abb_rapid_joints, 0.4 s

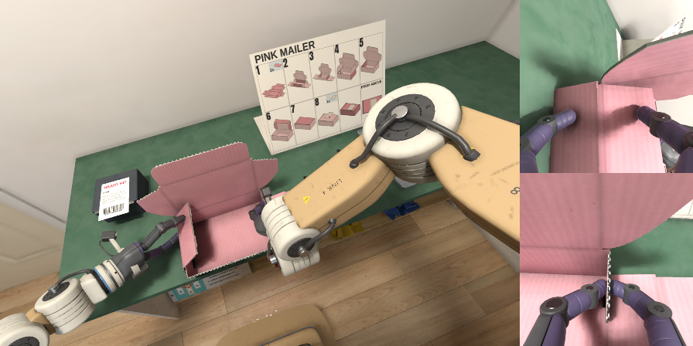R joints 79 2 -128 95 -54 -63 -87, 457 -108 44, 75 2 -66, 1 -100 -1, 0, tips 0 -5 145, 0 8 146. L joints 49 44 -98 90 12 7 -136, 453 110 77, 50 -79 -35, -1 -41 91, 67, tips 0 42 142, 0 -42 142. Torso joints 554. Base. Camera 179 -48 610, 55 -12 -83, -31 -95 -7
T_ROB_R: MoveAbsJ [79.4,1.6,-128.2,95.1,-54.3,-63.0,-86.6], vmax, fine, tool0;
T_ROB_R: g_MoveTo 0.0;
T_ROB_R: Set_thumb [0.0,-4.7,145.0];
T_ROB_R: Set_index [0.0,7.8,145.9];
T_ROB_L: MoveAbsJ [49.3,44.4,-97.9,89.5,12.0,7.4,-136.5], vmax, fine, tool0;
T_ROB_L: g_MoveTo 66.8;
T_ROB_L: Set_thumb [0.0,41.8,142.3];
T_ROB_L: Set_index [0.0,-41.6,141.8];
Set_torso [554.3];
Set_base [0.0,0.0,0.0];

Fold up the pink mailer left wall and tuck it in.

T_ROB_R: MoveAbsJ [79.4,1.5,-128.4,94.7,-54.1,-62.2,-87.0], vmax, fine, tool0;
T_ROB_R: Set_thumb [0.0,19.5,130.0];
T_ROB_R: Set_index [0.0,-30.9,118.1];
T_ROB_L: MoveAbsJ [54.0,42.9,-101.6,95.1,8.1,-8.3,-139.5], vmax, fine, tool0;
T_ROB_L: g_MoveTo 39.7;
T_ROB_L: Set_thumb [0.0,28.6,129.7];
T_ROB_L: Set_index [0.0,-28.5,129.9];
Set_torso [552.7];
